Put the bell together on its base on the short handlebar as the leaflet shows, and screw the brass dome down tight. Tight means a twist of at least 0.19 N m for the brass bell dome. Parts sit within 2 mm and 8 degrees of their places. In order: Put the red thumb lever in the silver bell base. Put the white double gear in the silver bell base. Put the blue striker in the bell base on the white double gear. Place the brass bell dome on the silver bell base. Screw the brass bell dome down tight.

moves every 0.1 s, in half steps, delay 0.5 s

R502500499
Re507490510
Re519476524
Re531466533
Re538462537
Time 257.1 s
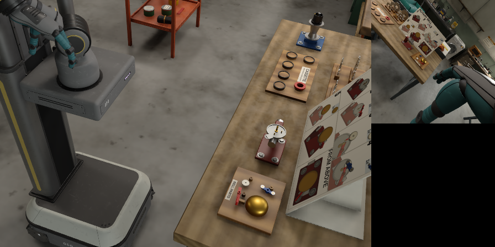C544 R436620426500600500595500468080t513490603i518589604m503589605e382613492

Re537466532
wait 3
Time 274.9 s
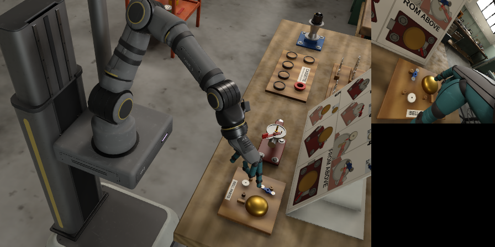C544 R549694413500600500561500421058t513491604i513587604m506537562e480629489

R503532501t500505499i501493498m500500499
R503532501t500500499i500498500m499500500
R502530499t500501499i501496499
R502528499t501509497i502490496m500500499
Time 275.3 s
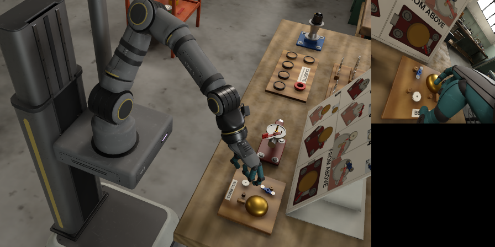C544 R550699414500600500561500421031t513509593i513570594m506537562e482629489

R500526500t500502500i500498500m500500501
R500522500t501504500i501494499m500500499
Rt500497501i499504502m500500501
hold
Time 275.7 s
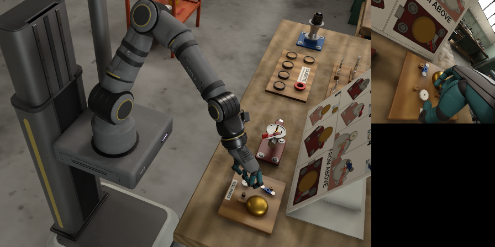C544 R550705414500600500561500421021t513516591i514563591m505537562e483630488

hold
Ri499504501
hold
Rt500504500i500496501
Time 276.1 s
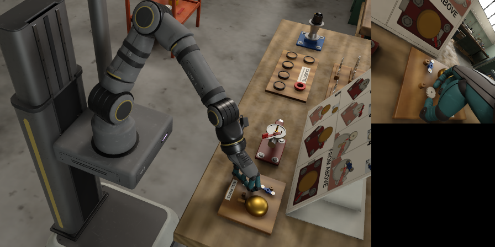C544 R550710415500600500561500421014t514520590i514558590m505537562e485630487

R501502497t501504500i501496501
hold
R500504500t501503500i501495500
hold
Rt500502500i500496500
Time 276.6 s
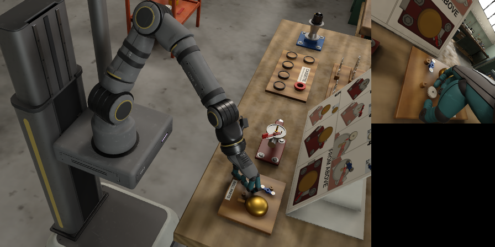C544 R550710415500600500561500421017t514518590i514561591m505537562e485630486

Rt500502500i500496501
Rt500500501i500500501
Rt500500499i500499500m500500499
Rt500500499m500500497
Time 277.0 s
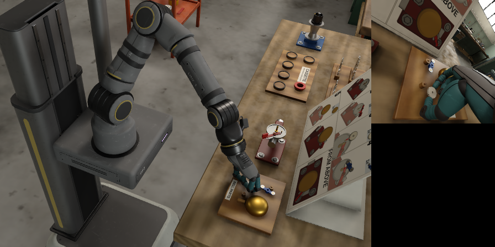C544 R550710414500600500561500421010t515523590i515555591m505537562e485630486

R500486500500504500500t500502499i500497499
R503452505500508500500i500498500m500500497
R518422522500514500500i500498500m500500497
R540406548500520500500
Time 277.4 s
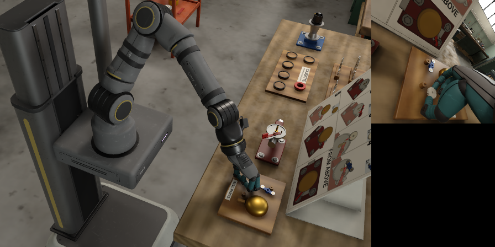C544 R550710414500600500561500421008t515524590i515553591m505537562e485630486

R558408574500524500500i500497499
R571416590500528500500
R577436600500528500500
R584460608500528500500e542568537
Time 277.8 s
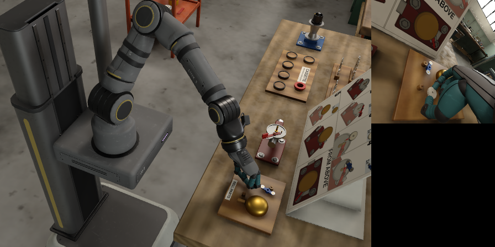C544 R551706415500600500558500419007t515524590i515552591m505537559e485631488

R581484603500524500500e545564523
R570500588501520502500e542556511
R548506562503514501500
R527504532502508499500
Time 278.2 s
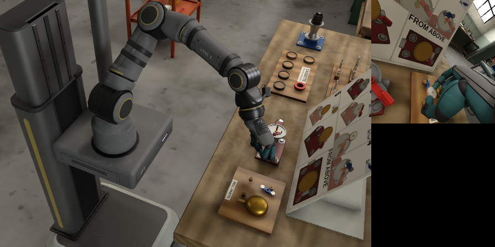C544 R561690428500600500546500411007t515525590i515552591m505537557e486639500

hold
hold
hold
hold
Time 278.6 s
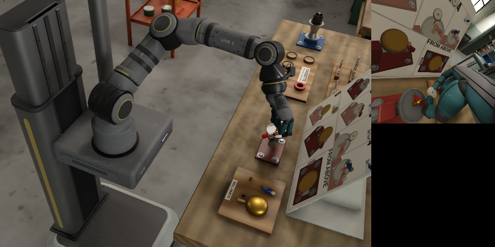C544 R574687445500600500533500405007t515525590i515552591m505537557e494650505

hold
hold
R498498497
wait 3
R500508496
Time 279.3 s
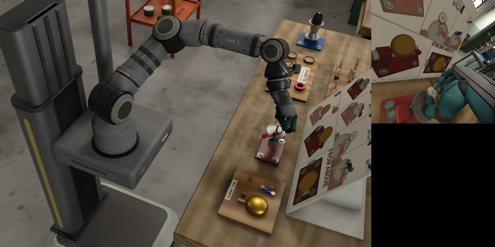C544 R577687448500600500530500405007t515525590i515552591m505537557e496652505

R500516496
R500522496
R501520497
R499516498
R500510500
R499506498
R501504497
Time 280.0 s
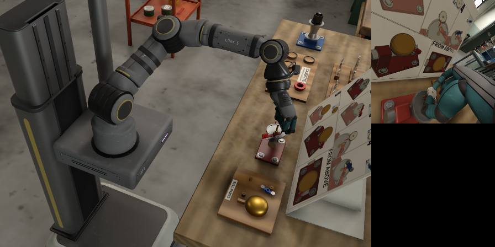C544 R577688448500600500530500405007t515525590i515552591m505537557e496652505

R501504497
hold
hold
hold
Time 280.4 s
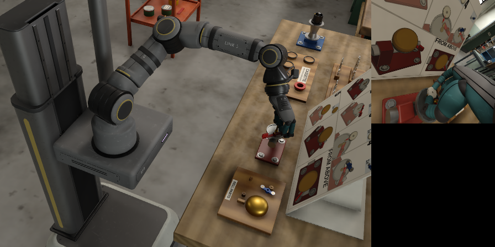C544 R577692448500600500530500405007t515525590i515552591m505537557e496653506

R499498498t500501500
Rt500501500i500499500
Rt500499500i500501500
R501498497t500498500
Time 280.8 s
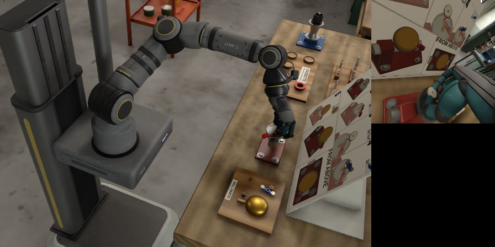C544 R577692448500600500530500405007t515525590i515552591m505537557e496653506

R501496497t500497500i500502499
R501490497i500503500
R499472494500492500500t499496500i499504500
R492452484500480500500t499498500i499504500m500500502
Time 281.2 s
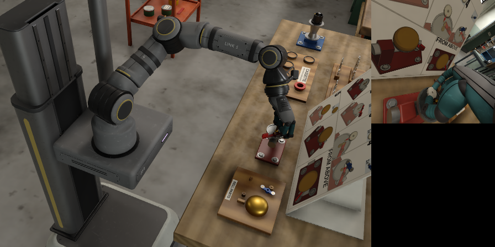C544 R577692448500600500530500405007t515524590i515552592m505537557e496653506

R478454450500462500500t500499500m500500504
R464472412500448500500m500500504
R453500388500440500500m500500503
R451518380500438500500e460412417
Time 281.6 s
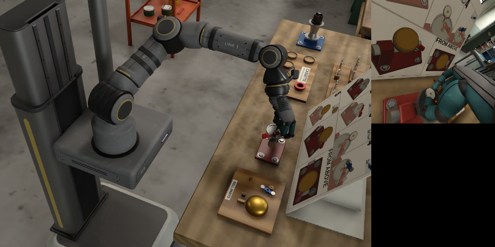C544 R577692448500600500530500405011t514522590i515555591m505537557e496653506

R450534383500436500500m500500501e462416391
R452542386500438500500
R459540401500446500500
R467532421500456500500
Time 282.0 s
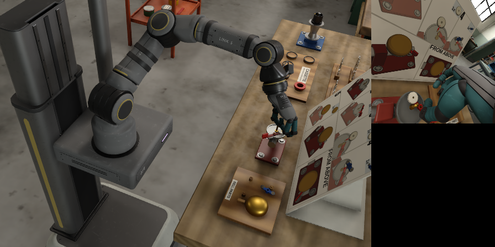C544 R574685441500600500548500412015t514520590i514559591m505537560e491645502

R480518453497472499500
R491508478
hold
hold
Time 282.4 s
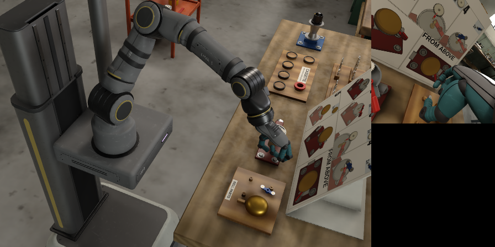C544 R565690420500600501577501436015t514520590i514559591m505537562e484629484

hold
hold
hold
R500500500
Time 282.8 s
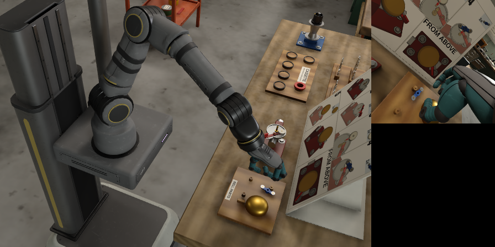C544 R561694410500600500588500453015t514520590i514559591m505537562e481625471

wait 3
Rt500499501i500501502m500500501
Rt500495507i500507509m500501510
Rt500484513i501519513m499508527
Rt499476512i502524510m498532539
Rt499475506i504520504m499550532
Rm500538517
Ri502505499m500523502
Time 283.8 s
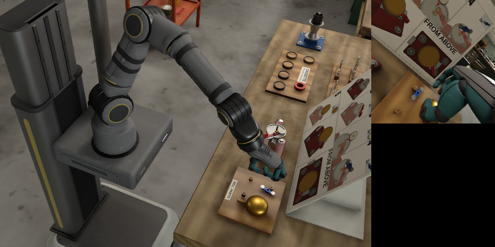C544 R561694410500600500588500453016t514519591i514560593m505537563e481625471

Rt499498499m500511499
hold
hold
hold
